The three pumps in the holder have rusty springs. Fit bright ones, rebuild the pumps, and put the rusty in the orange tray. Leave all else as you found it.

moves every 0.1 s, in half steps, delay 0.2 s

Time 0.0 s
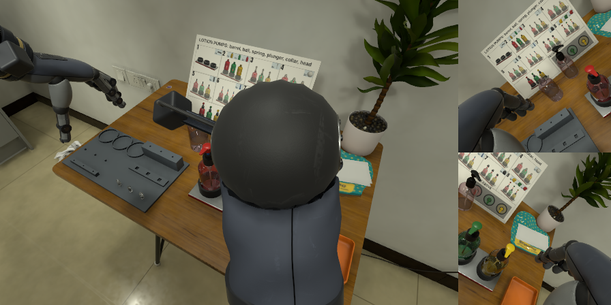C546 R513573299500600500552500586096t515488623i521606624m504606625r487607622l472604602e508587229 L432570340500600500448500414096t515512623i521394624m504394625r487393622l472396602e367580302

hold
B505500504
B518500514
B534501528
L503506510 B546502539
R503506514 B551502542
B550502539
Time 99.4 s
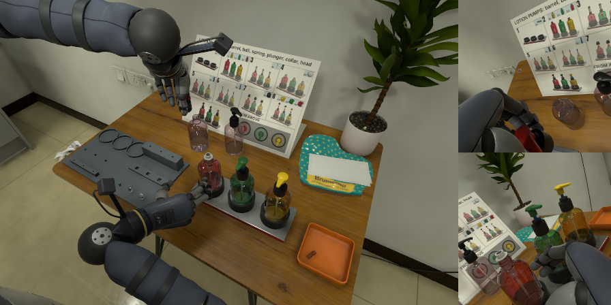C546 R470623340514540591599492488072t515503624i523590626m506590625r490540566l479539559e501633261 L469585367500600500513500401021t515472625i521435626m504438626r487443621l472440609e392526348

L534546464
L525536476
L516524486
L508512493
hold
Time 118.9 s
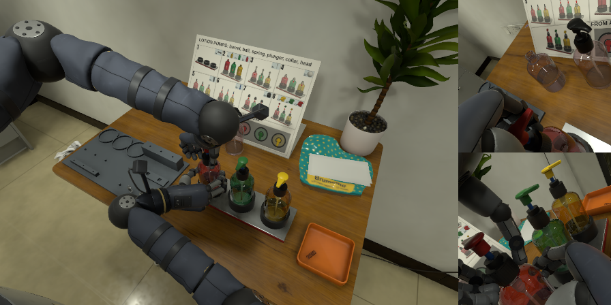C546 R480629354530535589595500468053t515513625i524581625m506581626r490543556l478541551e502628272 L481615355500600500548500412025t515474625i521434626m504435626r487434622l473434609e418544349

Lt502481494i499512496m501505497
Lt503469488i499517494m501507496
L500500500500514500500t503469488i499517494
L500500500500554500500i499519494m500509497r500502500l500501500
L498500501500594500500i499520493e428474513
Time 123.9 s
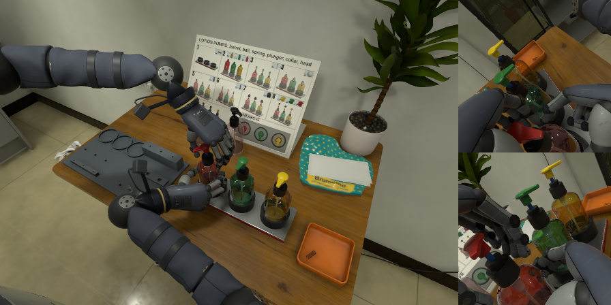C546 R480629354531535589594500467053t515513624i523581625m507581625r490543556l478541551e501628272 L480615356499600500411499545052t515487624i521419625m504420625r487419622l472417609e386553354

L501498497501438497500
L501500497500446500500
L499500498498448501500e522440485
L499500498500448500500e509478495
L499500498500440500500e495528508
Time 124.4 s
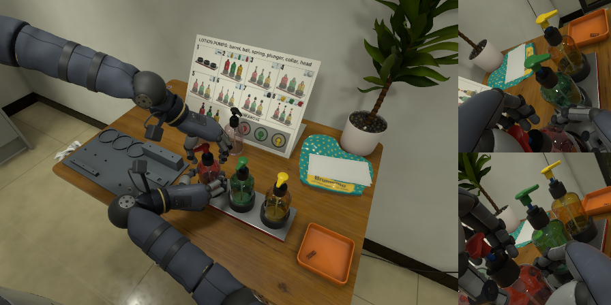C546 R480629354531534589594500467053t515513624i523581625m507581625r490543556l478541551e501628272 L480615355499600500401499487052t515487624i521419625m504420625r487419622l472417609e384534350

L500500500500430500500e495562517
L501498504502422499500e506566517
L501498504502412499500
L502498499500408500500t500495500i500505500m500505500r500505500l500504500
L502500499500432500500t500488500i500512500m500512500r500512500l500511500
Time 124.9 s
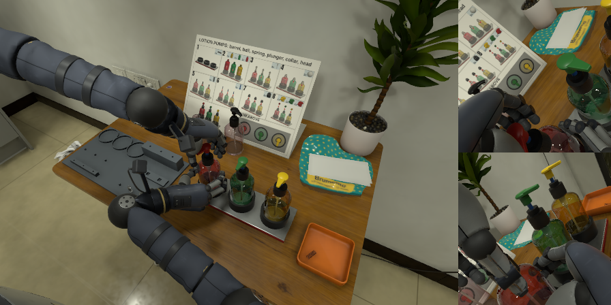C546 R480629354531535589594500467053t515513624i523581625m507581625r490543556l478541551e501628272 L480615355500600500427500432052t515487624i521419625m504420625r487419622l472417609e385540352

L502500499501466502500t500488500i500512500m500512500r500512500l500511500
Lt500489500i500511500m500512500r500513500l500511500
L498500501t500502500i500508500m500504500r500506500l500508500
L500500500500502500500t500496498i500501499m500500499l500503500
Lt501487496i499504498m500500498
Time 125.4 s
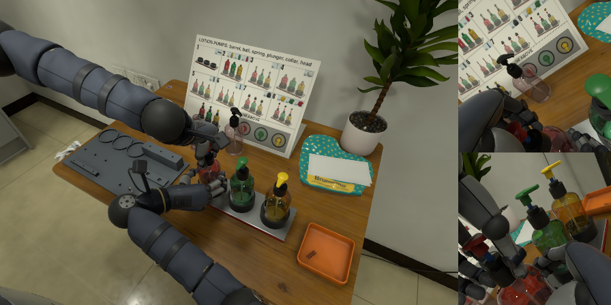C546 R480629354531535589594500467053t515513624i523581625m507581625r490543556l478541551e501628272 L480615355500600500460500408026t515474624i521433625m504434626r487434622l472431610e395543353

Rt503536491i500483498m499481495 Lt502479494i499506497m500503498
Lt501487497i499505498m500502499
L500500500500510500500t501487496i500508498m500503499
L500500500500550500500t501487496i500509498m500504499e461498499
L498500501500586500500t501484495i500512497m500507498r500503500l501503500
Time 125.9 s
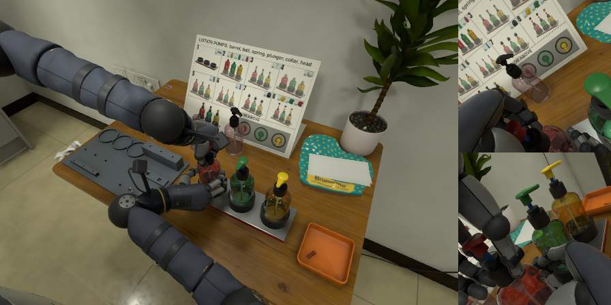C546 R480629354531535589594500467053t515513624i524581626m507581625r490543556l478541551e501628272 L481615355500600500458500409023t516471623i521432624m504433624r487435622l472433610e395543353

L498500501500592500500t499483495i500514497e440486494
L498502501499584498500t496480493i500515496m501506498e459476492
R502500499500500500500 L502500499500496500500t495477491i499517495m501506498e504502501
Lt492478492
Lt491478492
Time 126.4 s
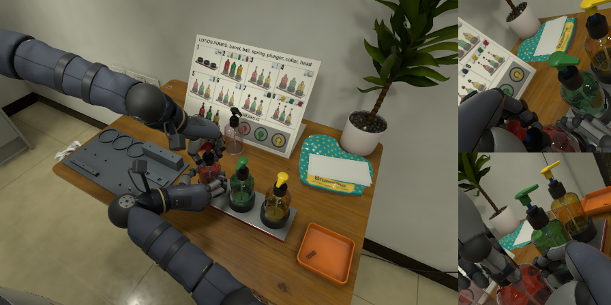C546 R480629354532535588594500467053t516513624i524581626m507581625r490543556l478541551e501628272 L480615355499600500413499451019t523469623i521433625m504437624r487438622l473436610e383540352

Lm501507498
hold
Rt502533492i498485498m499483496 Lt494479493i500515496
Rt500515498i499493499m499492498 L500502500500496500500t497491497i500507498m500503499
Rt500499500i500501500m500501500 L500500500500488500500t500501500i499500500m500500499
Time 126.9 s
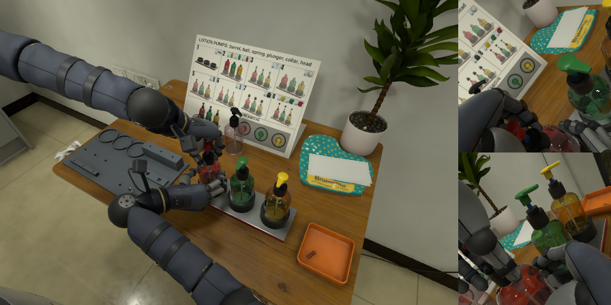C546 R480629354532535588594500466053t516513624i524581626m507581625r490543556l478541551e501627272 L480615355499600500422499437021t519469623i521433625m504435625r487438622l473436610e385542352

Rt500498500i501502500m500502500 L498502501500486500500t500502500i499498500m500498500r500498500l500498500
Rt500498500i500503500m500503500 L500502500500488500500t500502500i500497500m500497500r500496500l500496500
Rt500497500i500504500m500504500 Lt500503500i500496500m500496500r500495500l500495500
Rt500491500i500509500m500509500r500499502l500499502 L500500500t498511500i500490500m500490500r500487500l500486500
Rt500492500i500507500m500507500r500498506l500498505 Lt497513501i500489500m500489501r500487500l500486500
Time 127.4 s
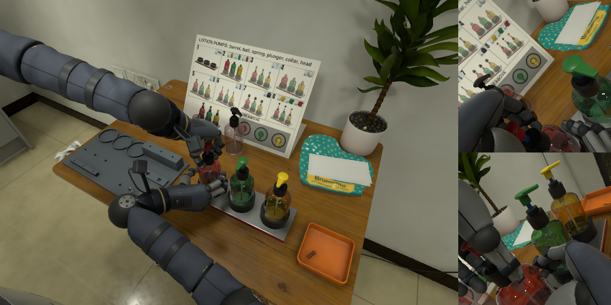C546 R480629354532535588594500467059t516509624i524584625m506583625r490543556l478541551e501627272 L480615355499600500429500430027t519473623i520430625m503432624r487435622l473433610e387542353

Rt500496500i500503500m500504500r500499504l500499504 Lt497511501i500493500m501491501r500488500l500489499
Rr501497504
Rt499501500r500498504l501499503 Lt498502500
hold
Rr500500502l501499503 L500492500
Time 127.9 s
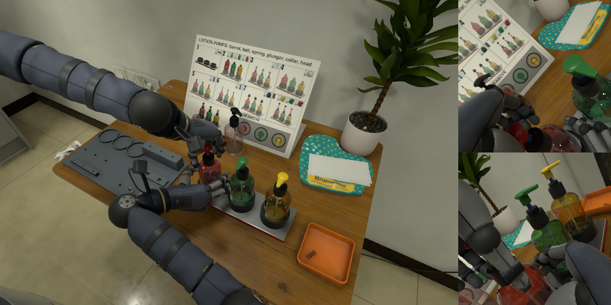C546 R480629354531535588594500467074t516502624i524591626m507591625r490540562l478540555e501627272 L480615355499600500429499430051t516486624i520420625m504420625r487420622l473418609e387542353

Rr500500502 L500482500
L500466500
Rr500501501l500501501 L502448499t500498500i501502500m500502500r500502500l500503500
Rr500501501 L502436499500504500500t500495500i501505500m500505500r500505500l500506500e492462490
Rl500500501 L500434500500512500500t500495500m500505500r500505500l500506500e485460488
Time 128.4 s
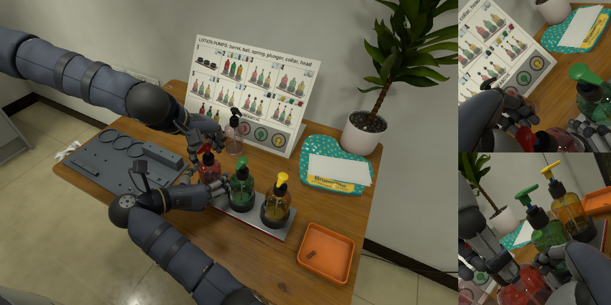C546 R480629354531535588594500467073t515503624i524590626m507591625r490540565l479539559e501627272 L480610355499600500429500430052t515486624i520420625m504420625r487419622l473418609e386540352

L500448500500532500500t500495500i500505500m500505500r500506500l500506500
L500468500500556500500t500496500i500505500m500504500r500505500
L500484500498570501500t500496500
L500492500497576499500t500495499
L500498500499578498500t499500500
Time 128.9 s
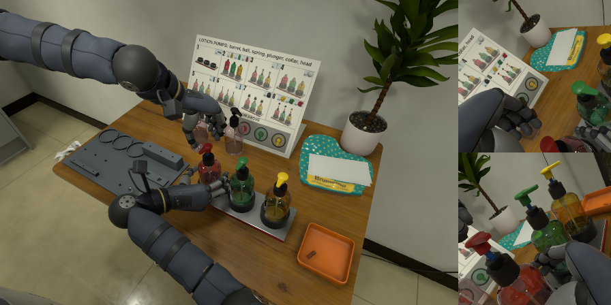C546 R480629354531535588594500467073t515503624i524590626m507591625r490540566l479539560e501627272 L480597355499600500411499454037t515480624i521427625m504427625r487427622l473426609e381534350

L501498502501580497500t500495499i499503499m500502499e497584514
L500498500500584500500t500501500i499500500m500501500e516592515
L498502501500584500500i500499500
L502498499500580500500t500502501
L503498497500562500500
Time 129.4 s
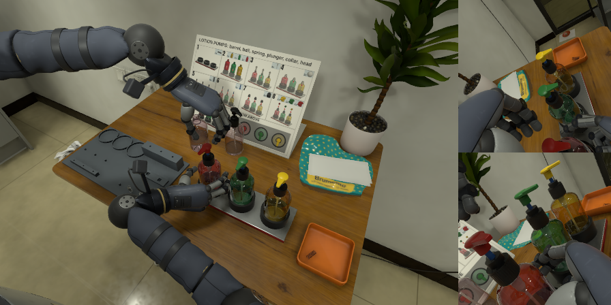C546 R480629354531535588594500467073t515503624i524590626m507591625r490540566l479539560e501628272 L480596355500600500403500525032t515476624i521430625m504429625r487428622l473426609e379550353

L501500497500542500500
L500500500500520500500
L498500501500506500500
hold
L500500500
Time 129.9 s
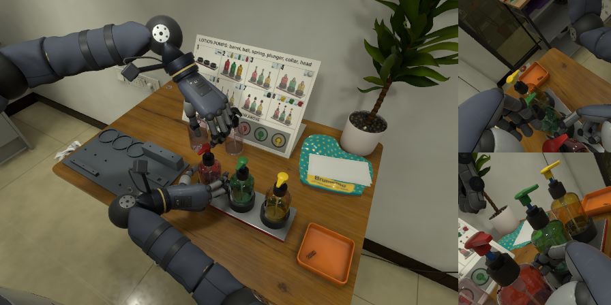C546 R480629354531535588594500467073t515503624i524590626m507591625r490540566l479539560e501628272 L481596355500600500422500562034t515477625i521428625m504429625r487428622l473426609e388556354

L502500499t500503500i500497500m500497500r500497500l500497500
R498498494 L511500496500498500500t500509500i500491500m500491500r500491500l500491500
R495498485e492508484 L521498488500496500500
R489496470e484518468 L542496476500490500500m500494500
R485494454e477524455 L562492467500486500500e542482499
R484494440500502500500e472528442 L572492459500484500500e552480498
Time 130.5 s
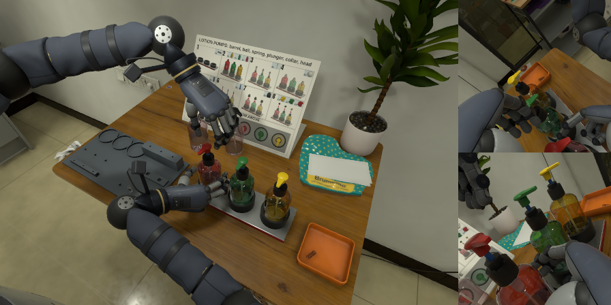C546 R480629352531535588594500467073t515503624i524590626m507591625r490540566l479539560e501628271 L483596354500600499421500561048t515484625i521421625m504422625r487421622l473419609e390556354

R485494429e468528431 L573492461502484499500e554482495
R489496423502506499500e470526424 L555496469502488499500e543488495
R500498423502508499500e476522423 L534496481
R522498445500508500500e500516442 L516498492499496498500
R549498471500508500500e526508465
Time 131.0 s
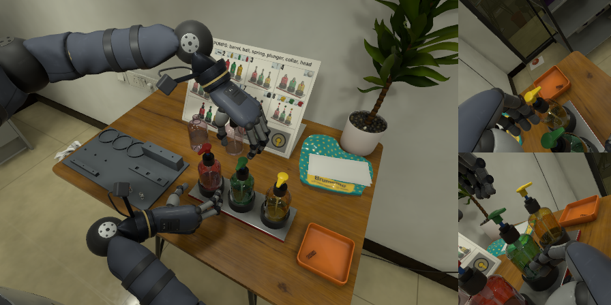C546 R476627336533535588594500465073t515503624i524590626m507591625r490540566l479539560e493635255 L500594345499600500414499550052t515486625i521420625m504420625r487419622l473418609e402552353

R570500498e528506471 L500500500500500500500
R575500513500506500500e515506465 L500500500
R561498514e497506469
R539498509e489504474
R519500506e490502484
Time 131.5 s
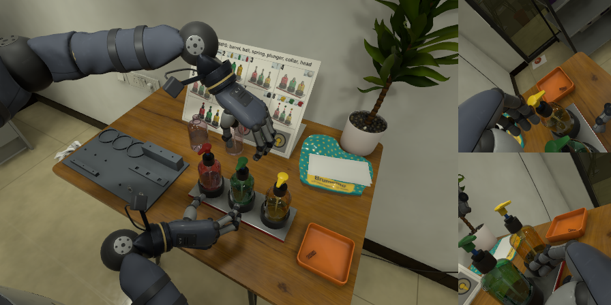C546 R489627330538535586592500460073t515503624i524590626m507591625r490540566l479539560e496638243 L502594344500600500413500549052t515486625i521420625m504420625r487419622l473418609e404551353

hold
hold
hold
R501500504 L500510500
R505502509500502500500 L500522500
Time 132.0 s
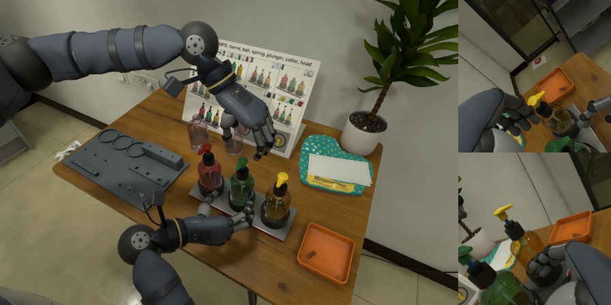C546 R495627331539535585591500459073t515503624i524590626m507591625r490540566l479539560e495639239 L502594343500600500413500549052t515486625i521420625m504420625r487419622l473418609e404551353

R508504516 L500540500
R511504524500504500500 L498552501
R515506529500506500500e510494535 L498556501
R518506532500508500500e521492546 L500554500
R518506532500508500500e516492543 L500550500
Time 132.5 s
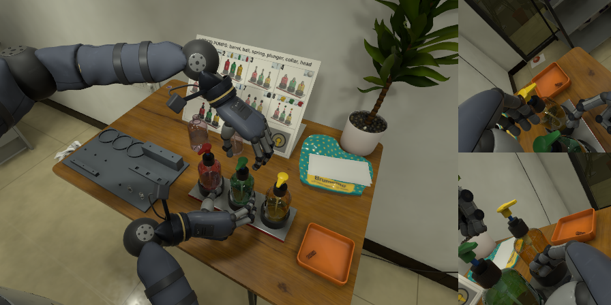C546 R497627335541535584590500457073t515503624i524590626m507591625r490540566l479539560e494638242 L502603343500600500413500549052t515486625i521420625m504420625r487419622l473418609e403555353

R514504527500508500500e512492538 L500542500
R509502520e514492531 L500530500
R504500511500502500500e515494522 L499520498
R504500505500502500500
hold
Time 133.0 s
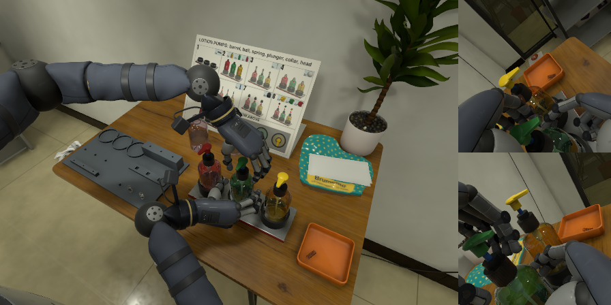C546 R501629342546534582587500451073t515503624i524590626m507591625r490540566l479539560e499636252 L502614344500600500413500549052t515486625i521420625m504420625r487419622l473418609e403562353

hold
Rt500504500i499497500m500496500
Rt500512500i499489500m500488500
Rt500512500i500489500m500488500
Rt500511500i500489500m500488500
Rt501506500i500498500m500497499 L500500500
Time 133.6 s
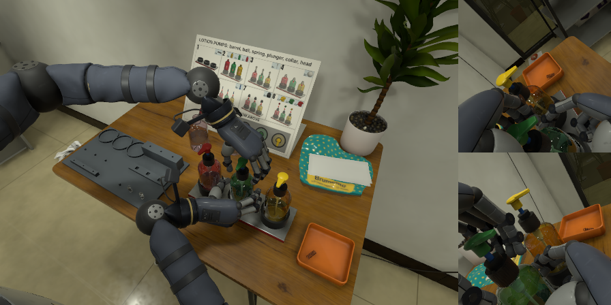C546 R501629342546534582587500451064t515507624i524586626m507586625r490540566l479539560e500636254 L501615343500600500413500549052t515486625i521420625m504420625r487419622l473418609e403562353

Rt502523497i499491499m499490497r500500497l500501498
Rt503539491i498484497m499483495l501500497
Rt503543488i498480496m499480494r500500497l501500497
Rt503544487i498478496m500477494r500500497l501501497
Rr500500497l501500497
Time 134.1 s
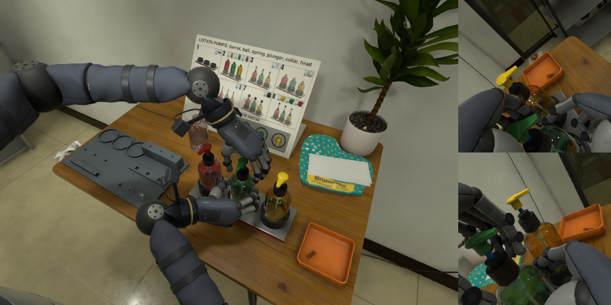C546 R501629342546534582587500451054t515512624i524581626m506581625r490540564l479539558e500636254 L502615343500600500413500549052t515486625i521420625m504420625r487419622l473418609e403562353

Rr500500497l500500498
Rr500500497l500500498
hold
Rm499477493r500501497l500501498
L501500497
Lt500494500i500504500m500504500r500505500l500506500
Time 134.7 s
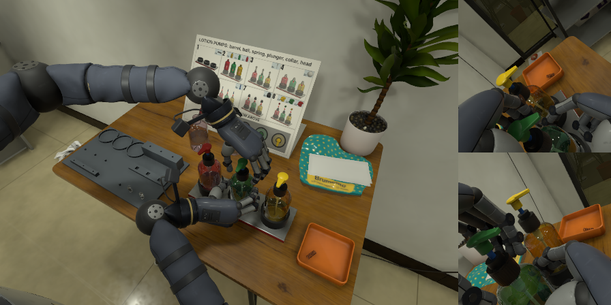C546 R501629342546535582587500451053t515513625i524581625m507581625r490540559l479540553e500636254 L502615343500600500413500549052t515486625i521420625m504420625r487419622l473418609e403562353

Rr499501499l500501499 Lt500486500i500512500m500512500r500512500l500513500
Lm500512500r500512500l500513500
Lt500488500i500511500m500512500r500513499l500513500
Rr500501499 Lt500496500m500505500r500505500l500504500
Lt501494498i500502499m500500499
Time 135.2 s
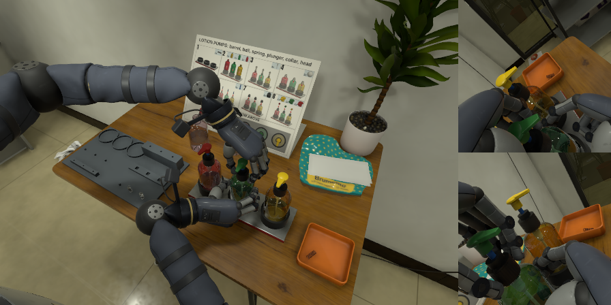C546 R501629342546535582587500451053t515513625i523581625m507581625r490542557l478541552e500636254 L502615343500600500413500549028t515474625i521431625m504431625r487431622l472430609e404562353

Lt502482494i499506498m500501498
Lt503472489i499512496m500505497
L501498497500498500500i499514496m500506498
L501498497500490500500t502473490i500517495m500509498r500503500l500502500
L502498499500480500500t502474490e488482502
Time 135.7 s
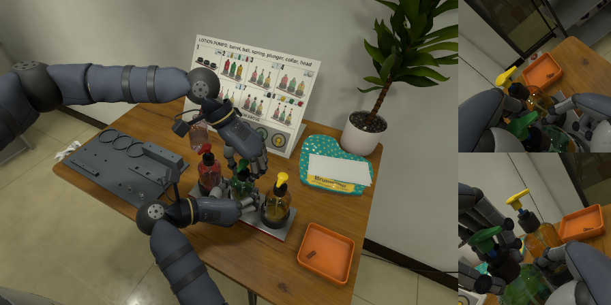C546 R501629342546534582587500451053t516513625i523581626m506581625r490542556l478541551e500636254 L502615343500600500413500549022t515469623i521432625m504433625r487435622l472433609e403562353

L500498500500476500500i499517495l500502500
Rt501543486i499477495 L500498500500476500500t503477491i499515496m501508497e488468502
L500498500499476498500t504483494i499511497m501506497
L502500499500474500500i499511497
L500500500500474500500t506478493i498512497m500507498
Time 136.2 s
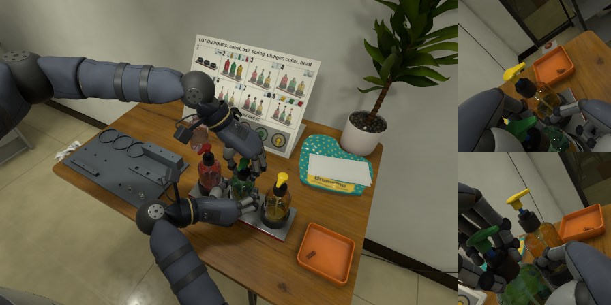C546 R501629342546535582587500451053t516513624i524581626m506581625r490542556l478541551e500636254 L502615343500600500405500532021t512470623i522433625m504433625r487438622l472435609e401558353

L500498500500470500500t508474491i498513496m500508498
L500498500500454500500t509472489i498514495m500509497
L500498500501438502500t511472489e504476499
L502498499500438500500t513471489i499515495m500512496r500502500l500502500e504510501
L503498501502450499500t516471489i499514496e503528501
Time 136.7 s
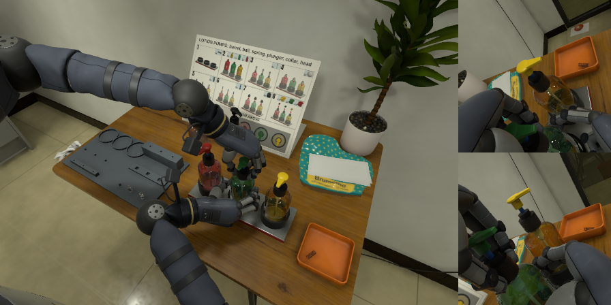C546 R501629342546535582587500451053t515513624i525581625m507581625r490542556l478541551e500636254 L501615343500600500400500500021t508469623i522435625m504433625r487438622l472435609e400551353

R500500500500500500500 L498500501500514500500t518470489e502494499
Lt520470488
hold
hold
hold
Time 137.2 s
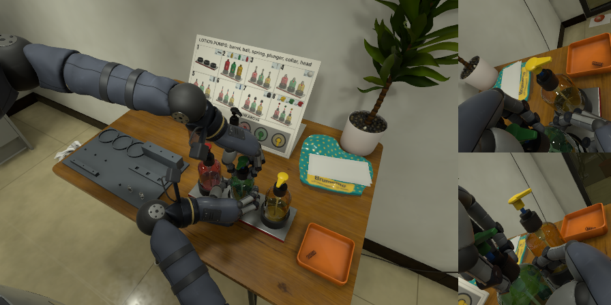C546 R501629342545535582588501452053t514513624i525581625m507581625r490542556l478541551e500634253 L501615343500600500400500490020t510470624i523435625m504434625r487440622l472437609e400551353

Lt511480494i498510497m500507498
Lt503495499i499502499m500502499
Lt500501500i500499500m500499500r500499500l500499500
Lt501502500i500497500m500498500r500497500l500497500
Lt502503500i500496500m500496500r500496500l500496500
Lt502506500i500494500m500495500r500493500l500493500
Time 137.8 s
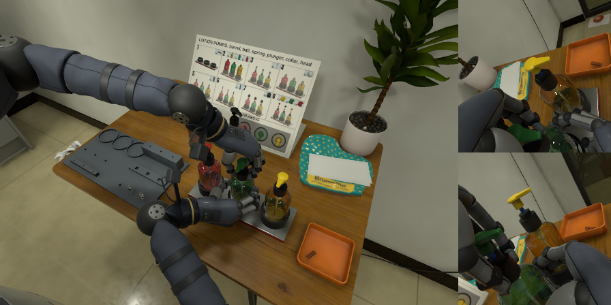C546 R501629342545535582588501452053t514513624i525580625m507581625r490542556l478541551e500635253 L501615343500600499400500490023t508472624i523435625m504433625r487439622l472437609e400551353

Rt505543487i497478496 Lt504515500i499487500m500487500r500484500l499484500
Lt504513500m500490500r500484500l500485500
L500500500t504508500
Lt502502500i499498500l501496500
hold
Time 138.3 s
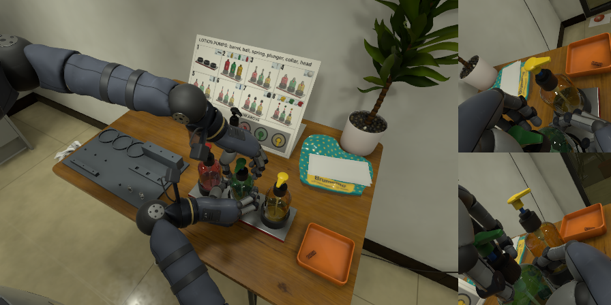C546 R501628342545535582587500452053t514513624i524580625m507581625r490542556l478541551e500635253 L502615343500600499401500490049t513485624i522422625m504421626r487423622l472421609e400551353

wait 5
L500498500
L501498502500504500500
L501498502500528500500
L501500502500556500500
L501498502500570500500
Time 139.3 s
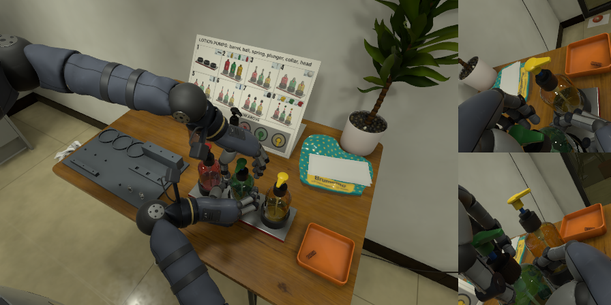C546 R501628342545535582587500451053t514513624i524580625m506581625r490542556l478541551e500635253 L502615343499600500400499493053t514487624i521420625m504419625r487419622l473417609e400551353

L500500500500576500500
L501500497499558498500
L501500497499528498500t501498500i500501500m500501500r500501500l500501500
Lt501494500i500505500m500505500r500505500l500505500
hold
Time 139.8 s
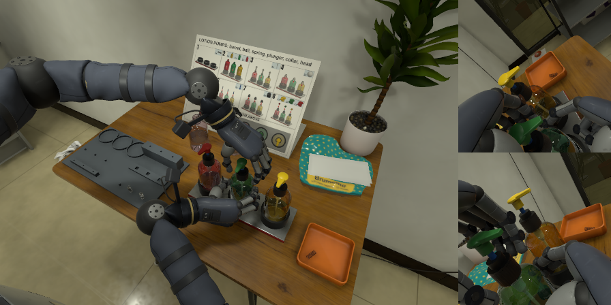C546 R501629342545535582587500451053t515513624i524581625m506581625r490542556l478541551e500635253 L502615343500600499412500547053t515487624i521420625m504419625r487419622l473417609e403560353

Lt500495500i500505500m500505500r500506500l500505500
Lt500496500i500504500m500505500r500506500l500505500
Li500504500m500505500r500506500l500505500
Lt500497500i500504500m500505500r500506500l500505500
Lt500497500i500504500m500505500r500506500l500505500
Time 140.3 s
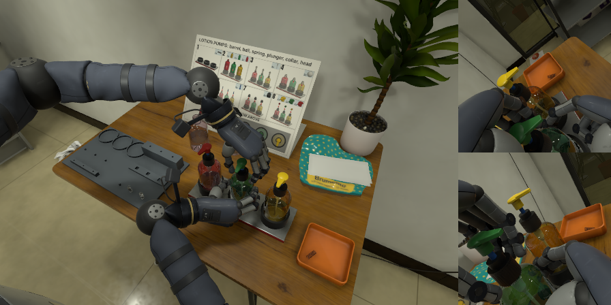C546 R501628342545535582587500451053t515513624i523581625m506581625r490542556l478541551e500635253 L502614343500600499412500548038t515480624i521427625m504427625r487428622l472425609e403561353

Lt500497500i500504500m500505500r500506500l500505500
Lt500496500i500504500m500505500r500506500l500505500
Li500504500m500505500r500506500l500505500
Lt499496500i500504500m500505500r500506500l500505500
Lt499501500i500504500m500501500r500506500l500505500
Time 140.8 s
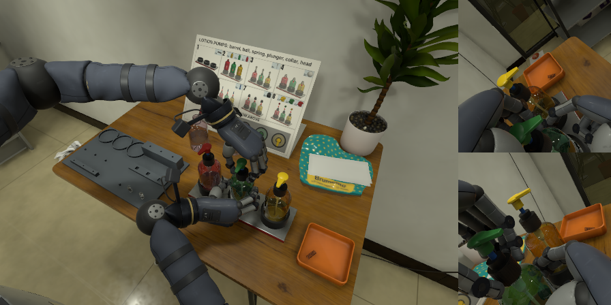C546 R501628342545535582587500451053t515513624i523580625m506581625r490542556l478541551e500635253 L502614343500600499412500548027t516476624i521433625m504435626r487437622l472433609e403561353

L500500500500484500500t501487497i499506498m501504498r500500499
L500500500502458499500t504465486i499517494m501510495
L498500501502440499500t508448470i499526488m501516492e480454503
L500498500500434500500t509447467i499529486m501518491
L500498500500432500500t509454474i497527488m501519492r500502500l500502500
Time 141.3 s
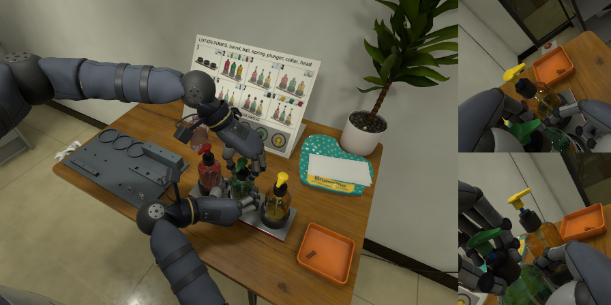C546 R501629342545535582587500452053t515513624i523581625m506581625r490542556l478541551e500635253 L502615343500600500404500529021t514472623i522435625m504436625r487440621l472438609e401558353

L502500499500432500500t511463482i496523491m500519493
L501500502500450500500t509481494i500511497m499510497r500501500l500501500
L499498503500476500500t506500500i502498500m499501499r500498500l500498500
Lt507502501i501496501m500499500r500496500l500496500
Lt506503500i500495500m500498499r500495500l500495500
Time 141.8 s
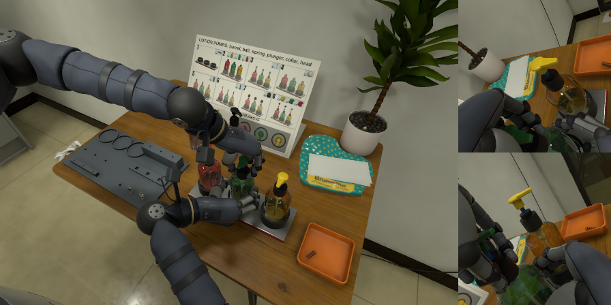C546 R501628343545535582588500452053t514513624i524580625m507581625r490542556l478541551e500635253 L502615343500600500402500478019t504470622i524439624m505433626r487442621l472440609e401548353

Lt504503500i500496500m500497499r500495500l500495500
Lt503508501i499491500m500492500r500487500l500488500
L501500497t505515502i498486501m500488500r500483500l499484500
Lt504512502i498489501m500491500l500486500
Li498495500
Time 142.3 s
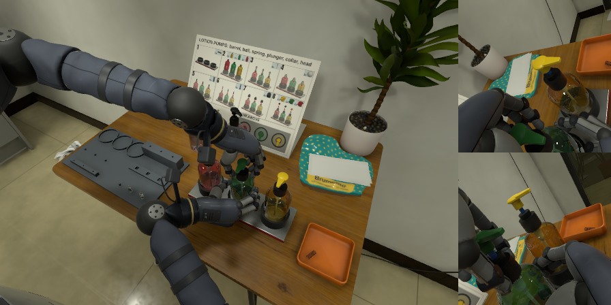C546 R501629342545535582587500452053t515513624i523580625m506581625r490542556l478541551e500635253 L502614343500600500403500477035t511477623i524428625m505427626r487430621l472428610e401548353

Lt501501500
hold
Li499500500
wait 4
L500500500500504500500e499488498
L500500500500526500500e499484498
L500498500500550500500
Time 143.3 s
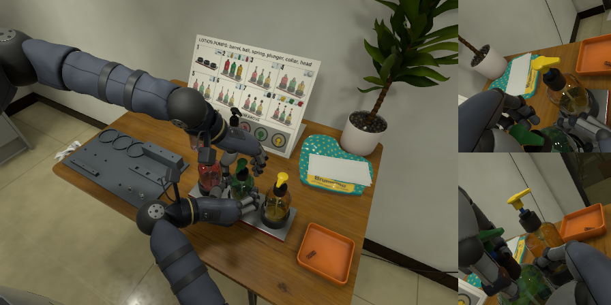C546 R501628342545535582587500451053t515513624i523580625m506581625r490542556l478541551e500635253 L502614343500600500403500477052t515486624i521420625m504420626r487420621l472418609e401548353

L501498502500564500500
L501502502500570500500e499578504
L501500502500574500500e508606499
L498500501500564500500
L500498500499534498500
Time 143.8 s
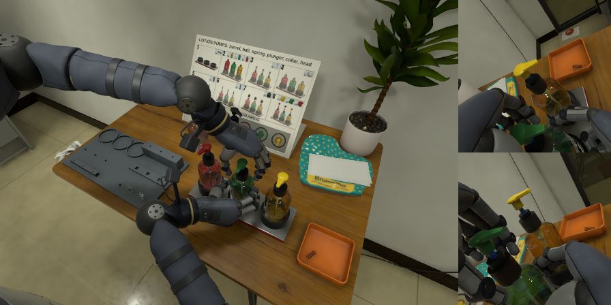C546 R501629342545535582587500452053t515513624i523580625m506581625r490542556l478541551e500635254 L502614343500600500402500521052t515486624i521420625m504420626r487420621l472418609e401554353

L499500498500510500500
hold
hold
Lt500497500i500503500m500504500r500503500l500502500
Lt500488500i500512500m500512500r500511500l500511500
